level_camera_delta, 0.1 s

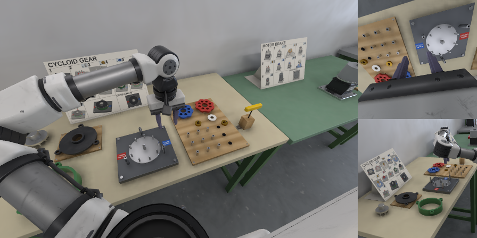R -41 384 356, 0 100 -1, -94 -1 -34, 48. Base. Camera 535, 0 72 70, 100 0 0

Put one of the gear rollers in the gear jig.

R533528524501500500488 B500500500
